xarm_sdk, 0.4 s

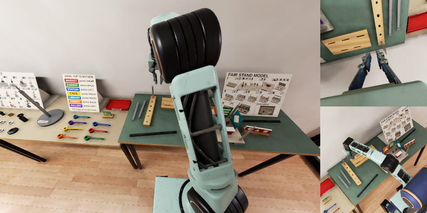R 613 188 231, 28 -1 -96, 1 100 -1, 21. Base. Camera 1 140 617, 70 4 -72, 6 -100 0
arm.set_servo_cartesian([613.0, 188.0, 231.0, -179.7, 16.5, 179.7])
arm.set_gripper_position(129)
base.move(0.0, 0.0, 0.0)

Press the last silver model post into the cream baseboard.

arm.set_servo_cartesian([671.4, 236.8, 210.8, -180.0, 17.2, 179.7])
